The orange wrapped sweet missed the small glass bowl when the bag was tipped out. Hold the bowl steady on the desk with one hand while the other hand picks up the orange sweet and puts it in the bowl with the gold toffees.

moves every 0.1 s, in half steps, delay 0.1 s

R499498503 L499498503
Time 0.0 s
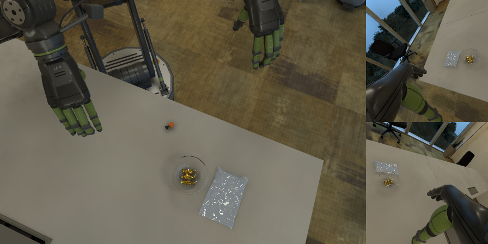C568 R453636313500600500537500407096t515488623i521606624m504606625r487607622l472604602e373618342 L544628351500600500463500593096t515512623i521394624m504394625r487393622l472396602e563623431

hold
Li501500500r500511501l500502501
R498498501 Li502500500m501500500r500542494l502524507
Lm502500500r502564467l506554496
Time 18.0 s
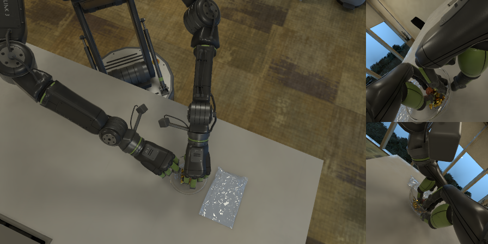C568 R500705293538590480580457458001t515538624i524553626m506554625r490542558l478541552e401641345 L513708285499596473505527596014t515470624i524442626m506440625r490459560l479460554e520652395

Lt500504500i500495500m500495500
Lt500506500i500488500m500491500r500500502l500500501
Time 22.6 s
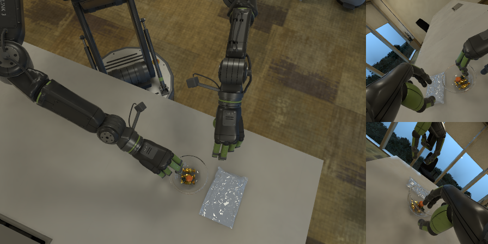C568 R499702294538590480580457458034t515522624i523571626m506571625r490540566l479539559e399641344 L532680302499596473505527596028t515475624i524432626m506431625r490460566l479461560e548643413

R460436519
R448434523
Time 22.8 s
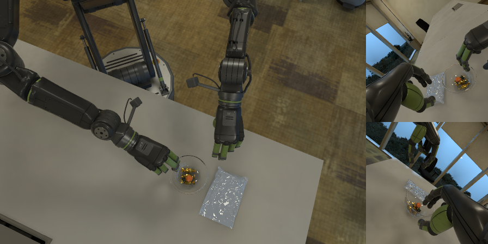C568 R496696295538590480580457457034t515522624i523571626m506571625r490540566l479539559e393639343 L532680302499596473505527596028t515475624i524432626m506431625r490460566l479461560e548643413

R438438522
R435450521
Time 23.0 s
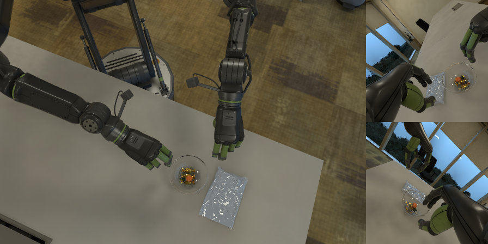C568 R490689297538590480580457457034t515522624i523571626m506571625r490540566l479539559e385637343 L532680302499596473505527596028t515475624i524432626m506431625r490460566l479461560e548643413

R447466517
R462476514
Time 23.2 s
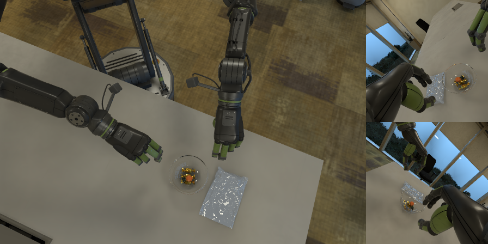C568 R484685298538590479580457457034t515522624i523571626m506571625r490540566l479539559e376634343 L532680302499596473505527596028t515475624i524432626m506431625r490460566l479461560e548643413

R482488508
hold
